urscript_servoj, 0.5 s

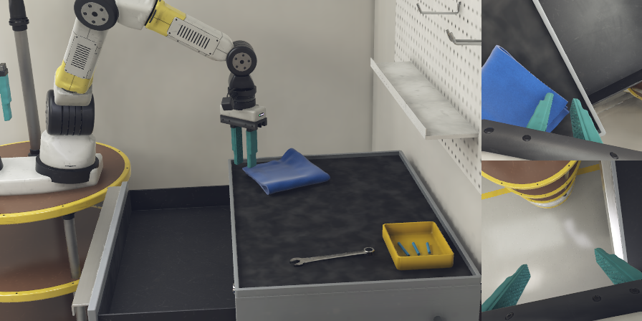R joints -32 17 0 80 -8 88 32, 511 51 1230, 0 0 -100, 0 100 0, 110. L joints 15 28 -69 103 29 59 46, 270 613 1005, 0 0 -100, -66 -75 0, 31. Camera 2135 569 1726, -93 2 -36, 3 100 -4
servoj([-0.5623, 0.3011, -0.0087, 1.3896, -0.1341, 1.5353, 0.5648]) # right
rq_move(0) # right
servoj([0.2611, 0.4955, -1.2008, 1.7972, 0.5044, 1.0348, 0.8063]) # left
rq_move(183) # left

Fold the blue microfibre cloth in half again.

servoj([0.2939, 0.5184, -1.1668, 1.8225, 0.5346, 0.9929, 0.7793]) # left
rq_move(218) # left
